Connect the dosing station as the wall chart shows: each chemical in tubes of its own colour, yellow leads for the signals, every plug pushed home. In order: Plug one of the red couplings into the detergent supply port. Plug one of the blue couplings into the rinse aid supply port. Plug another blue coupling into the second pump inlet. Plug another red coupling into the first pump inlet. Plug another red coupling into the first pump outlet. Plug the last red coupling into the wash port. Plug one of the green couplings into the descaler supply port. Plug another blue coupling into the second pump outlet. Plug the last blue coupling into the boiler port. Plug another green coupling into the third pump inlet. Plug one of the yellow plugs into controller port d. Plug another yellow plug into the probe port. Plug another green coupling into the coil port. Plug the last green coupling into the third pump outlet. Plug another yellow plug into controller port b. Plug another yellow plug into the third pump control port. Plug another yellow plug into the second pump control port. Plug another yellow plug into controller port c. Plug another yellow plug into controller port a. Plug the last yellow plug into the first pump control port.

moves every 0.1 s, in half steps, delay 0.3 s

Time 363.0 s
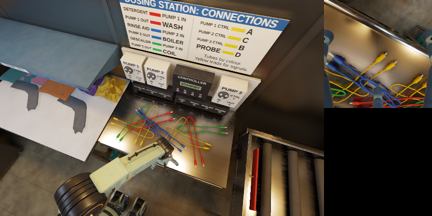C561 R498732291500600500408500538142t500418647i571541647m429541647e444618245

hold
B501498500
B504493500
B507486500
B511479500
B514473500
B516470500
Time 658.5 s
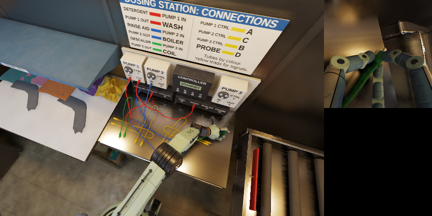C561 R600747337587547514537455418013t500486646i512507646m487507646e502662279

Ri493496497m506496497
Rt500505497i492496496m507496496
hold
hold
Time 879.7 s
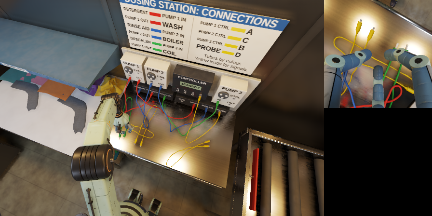C561 R441722332511596473408520533025t500479647i517510646m482511647e445624269

R483526507478478522500
R486528505480478522500
R488528503482480525500
R490526503482482525500
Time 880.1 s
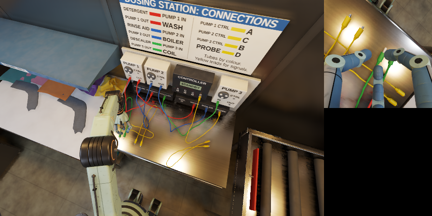C561 R436728333503591458401509513025t500479647i517510646m482511647e444633280

R492526503482482527500
R492526503482482529500
R496524502483484529500
R498522502486486527500
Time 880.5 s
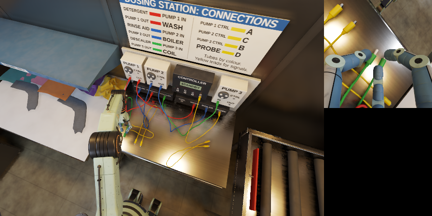C561 R433733334495584445400492498025t500479647i517510646m482511647e444644288

R498522502488486523500
R498522502492490517500
R498524500495494510500
R498524498496498502500
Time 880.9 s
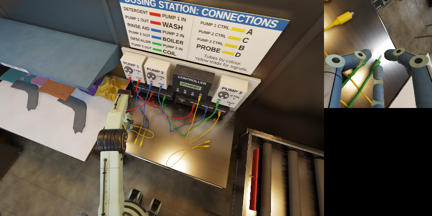C561 R432738334485574435405471488025t500479647i517510646m482511647e446655295

R500516500
hold
R500500500
hold
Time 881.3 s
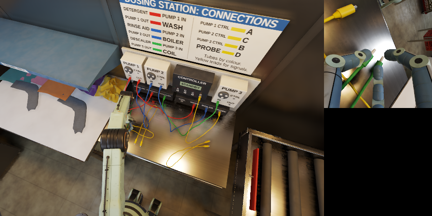C561 R431743334484571431408465485025t500479647i517510646m482511647e446662298

hold
R500510502
R500520502
R500524504
R500520504
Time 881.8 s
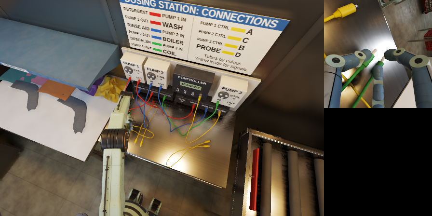C561 R431743334484571431408465485025t500479647i517510646m482511647e446663298

R500514504
R500510502
Rm498499500
R500506500
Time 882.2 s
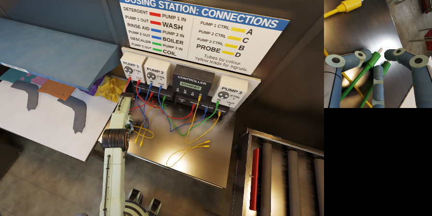C561 R431748335484571431408465485025t500479647i517510646m483511647e446666299

Rm497498500
hold
Rt500500501m497498501
Rt500504500i497498500m501497501
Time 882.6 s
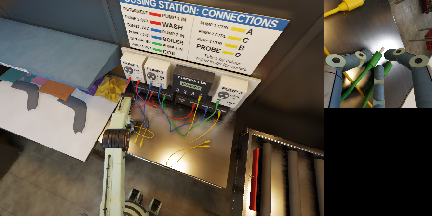C561 R431749335484571431408465485023t500481646i517510646m484511646e446667300

R500506500t500504500m502497500
Rt500505500i496498500m503497500
Ri496498500m503496500
R500506498t500501500i499499500m501497500
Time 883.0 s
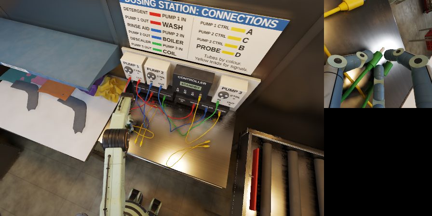C561 R431749335484571431408465485020t500483646i516510646m485510646e446667300

Rt500505498i494496497m506494497
R500506498t500507497i492495496m508492495
hold
hold
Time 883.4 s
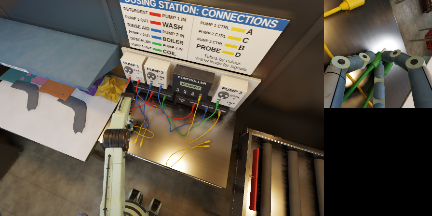C561 R431749335484571431408465485014t500486646i513508646m487510647e446667300

Rm507492496
hold
hold
hold
hold
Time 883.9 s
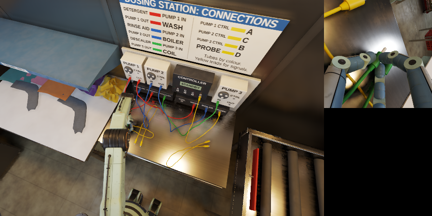C561 R431749335484571431408465485010t500487646i509505644m488511646e446667300

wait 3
R498492500502502500500
R496482502504506502500
R496482502506512504500t500505498i498499499m506493497
R496484502505520506500t500504498i500501500m504494497
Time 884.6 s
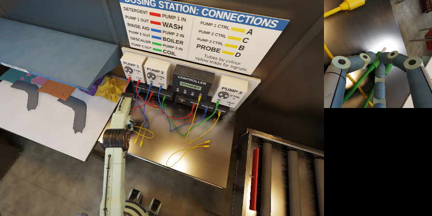C561 R431749335484571431408465486009t500487646i509505644m489511646e446667300

R494486503507528507500
R492486505507532507500
R489488507507532509500t500505498i499499500m505494497
R487490507507532509500i500499500
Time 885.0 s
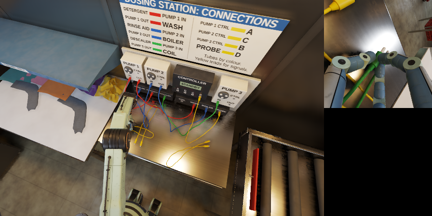C561 R430745336473573437408462495009t500487646i508504644m488510647e448662298

R487492509505534506500i499499499
R487494509503534506500
R485496509503534506500i500499500
R485496509503534506500
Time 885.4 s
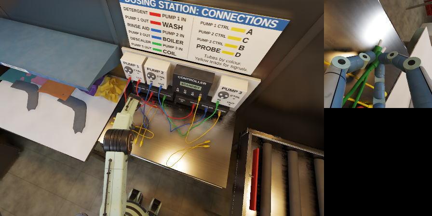C561 R427743338455574450411456515009t500486647i508505644m489510646e453654294

R483496511501534506500i499499500
R481498512500534504500i499500500m504494498
R483498513500532504500t500506497i498500499m505494497
R483500513500534504500t500505498i499500500
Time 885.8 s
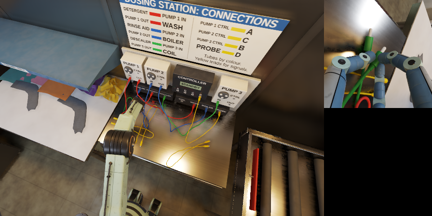C561 R423742340441572465420452536009t500487647i508504644m489510646e456648291

R481500512498536504500m504494497
R481500512498534504500
R483500513498534504500
R485500513496534502500
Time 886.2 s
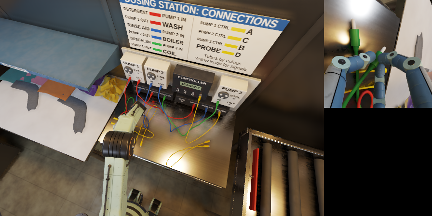C561 R419742344432570481433450556009t500487647i507504644m489510647e457644288

R485502513496534502500
R485502515496534502500t500504498i501500500m503495498
R485502515494532501500
R485502513494532501500
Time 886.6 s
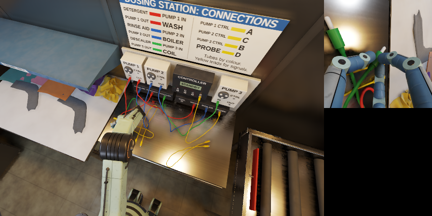C561 R415742347427569497451451572009t500487647i507504644m489510647e456640285

R485504511494534501500i501501500
R485504511494534501500
R487504511492534501500
R489502511492532499500
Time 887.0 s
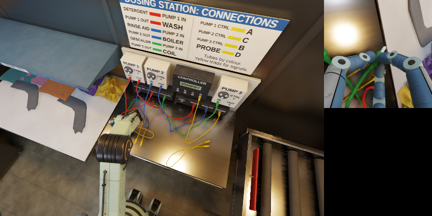C561 R411743351428568513472454584009t500487647i508504644m488510647e455637283

R489502509492532499500
R491504507492530499500
R493504507494526499500
R494504505494520499500
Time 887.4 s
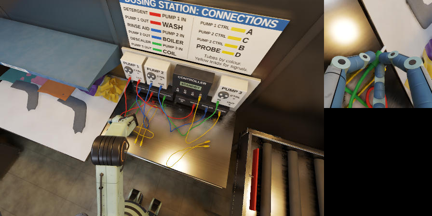C561 R409743353433569526494460591010t500487646i509505644m489510647e453634281

R498506504496514500500
R498508504498508500500
R498506502498504500500t500502499
hold
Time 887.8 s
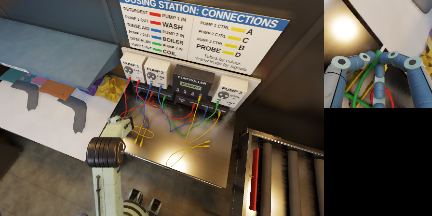C561 R407744355438571534510464593009t500487646i509505644m489510646e450632279

Ri499500500m501496499
Rt500503499i498499499m502495498
hold
Rt500504498i498498499m502495498
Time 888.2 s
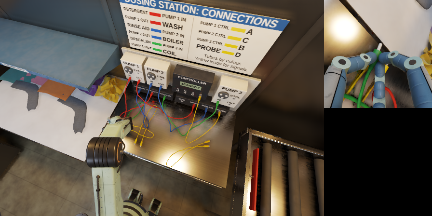C561 R407745355439571535513465593007t500489645i509505644m491509645e450632279

R500502502
Ri499499500
Ri499500500m503494498
Rt500504498i498499499
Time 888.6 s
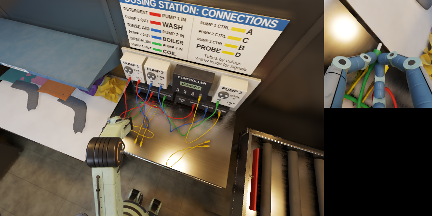C561 R407745355439571535513465593004t500489645i507504643m492509645e450633279

R500502502502496504500t500503499i499500500m502495498
R502504502505490510500t500498500i504503501m497498500
R504508504509486517500t500494501i508505503m493500501
R504510504508484521500t500492501i509506503m492502502
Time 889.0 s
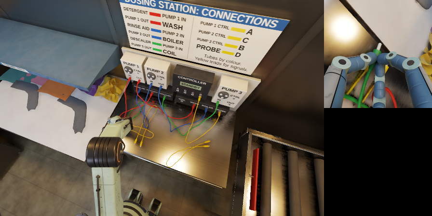C561 R407745355439571535513465593003t500489645i506503643m493508645e450633279

R504508502510482523500t500493501
R504508502510482525500t500497501
R504510502510482525500m496501502
R504512500510482523500m495501502
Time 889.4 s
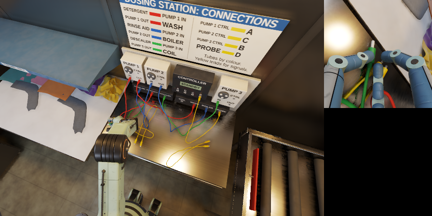C561 R407746356427560532508461592016t500483646i514508646m487508645e453638283

R502510500506486519500m493501503
R500510500505490514500m491500503
R500508500503494508500m490500503
Rm489500503
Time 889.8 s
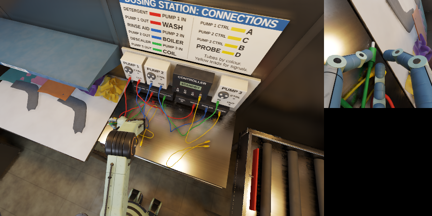C561 R408747356414544525503455589018t500481647i516509646m490511645e458647290

Rm488499504
Rm487499504
Rm487498504
Rt500503500i498499500m490494503
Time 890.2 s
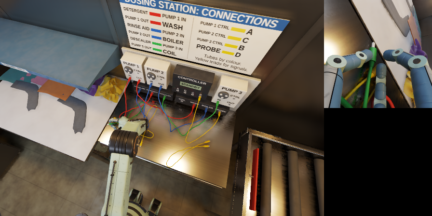C561 R408747356411539523502453588020t500481647i516509646m490513645e460651292

Rt500503499i498499499m496494500
R494508499t500506498i493496497m502492498
R494510499t500507497i492495496m504491497
hold
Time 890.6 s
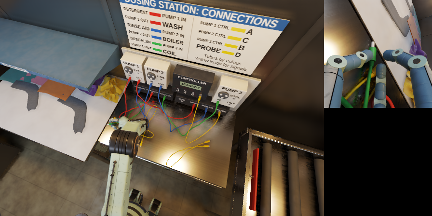C561 R408747356411539523502453588018t500482647i515509646m489513646e460651292

hold
Ri497499499m499495500
Rt500503499i497499499m500496500
R498494500t500501499i499500500m498498501
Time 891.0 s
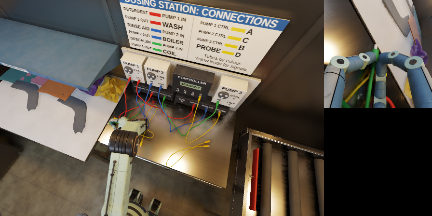C561 R408748356411539523502453588006t500487645i509505643m496509643e459652292

R498482500500500500500t500496501i504503502m492501503
R500474498504496498500t500492502i509506503m488503503
R503470492508490499500t500492502i509506503m489503503
R505472490510482497500t500495501
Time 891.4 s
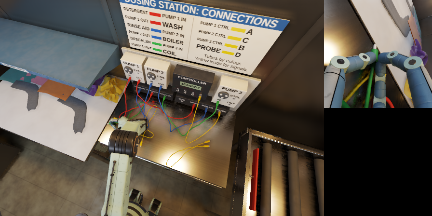C561 R408747356411539523502453588005t500488645i509504644m494507644e459651292

R507476489512474495500
R507478487512470495500
R509480485512468495500m499500500
R511482483513466493500
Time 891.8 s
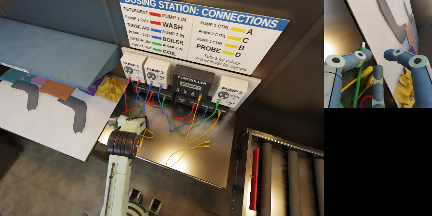C561 R408741354410540516492448585024t500480647i517510646m483510647e460648290

R512484481513466491500
R510488479511464491500
R508492479509464491500
R508496481507464491500
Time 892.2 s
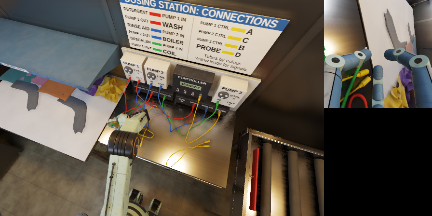C561 R411737350410544498470441575025t500479647i518510647m482510647e460648290

R510498483507464491500
R510500483507466489500
R510502483505466486500
R508506483503466486500
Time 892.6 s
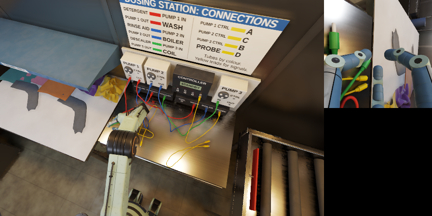C561 R413735345417551478447439559025t500479647i518510647m482510647e459649291

R507508485503464488500
R507508487501464486500
R505510488501466486500
R503512490501466486500
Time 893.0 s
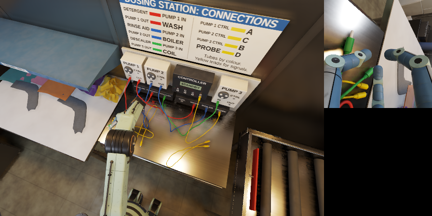C561 R415736340430559460428443541025t500479647i518510647m482510647e456651292

R503512490499466484500
R503512492499468484500
R501512494499470484500
R498512496499474486500
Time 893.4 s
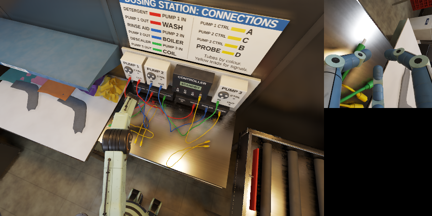C561 R417739337450566445415451519025t500479647i518510647m482510647e451656295

R498512496497478488500
R500512496497484492500
R502514496499490494500
R502510498
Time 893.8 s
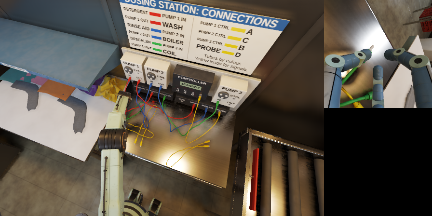C561 R418741336470570435408461500025t500479647i518510647m482510647e444661297

hold
hold
R500510502
R500520502
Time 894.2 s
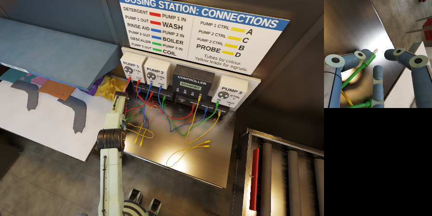C561 R419744335477570433407465495025t500479647i518510647m482510647e442664299

R500520502
R500514502
R500512502
R500510502
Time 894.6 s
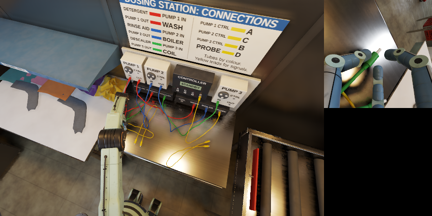C561 R419746336477570433407465495025t500479647i518510647m482510647e442665299

hold
hold
R500504500t500504501i496497500m504497500
R500506500
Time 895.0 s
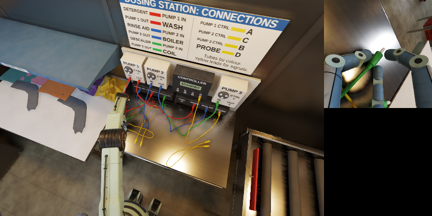C561 R419749336477570433407465495024t500480646i518510647m482510647e442667300

R500506500t500504501i495497500m504497500
R500506500t500499500i498499499m501499499
R498508498t500502498i495498497m505496497
Rt500504497i493496495m508493495
R498506500i494497497
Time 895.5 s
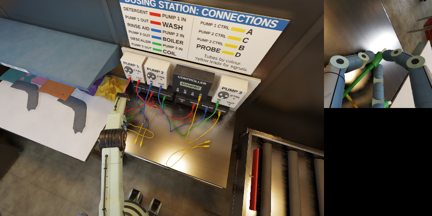C561 R419749336477570433406465495016t500485647i514508647m485509647e442668300

Rt500503499
hold
hold
R506494495502500500500
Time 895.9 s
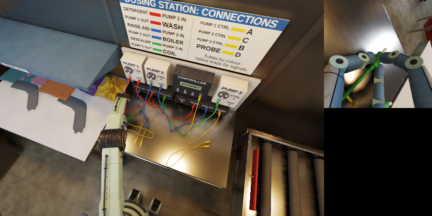C561 R419749336477570433406465495011t500487645i510506644m487509646e442668300

R517484489502498500500
R536478481502496500500t500503499i499500500m504494497
R552480474502496500500t500503499i502501501m502494498
R565486469500498500500m503494498
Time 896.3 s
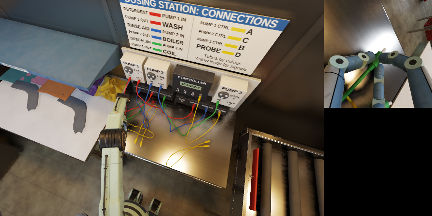C561 R420748335477571433407465495010t500486645i508505644m487509646e442667300

R569492468t500504498i501500500
R571496466498500498500t500503499i501500501m502496499
R569498468i500500499m502496498
R557500473498498500500i499500500m504495498
